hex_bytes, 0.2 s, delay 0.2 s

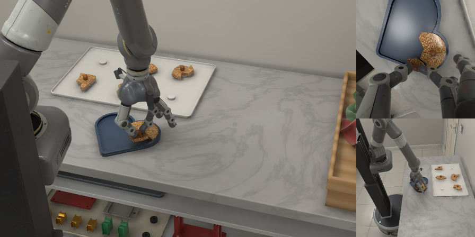R -130 1002 1323, -5 100 -1, 80 5 60, 10, tips 0 -18 175, 30 94 176, 0 15 177, -30 98 175. Base. Camera 1920, -1 59 81, 100 2 0

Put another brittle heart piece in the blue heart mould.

7F87F7813800800800FFF800800800800800800800800800800800800800800800
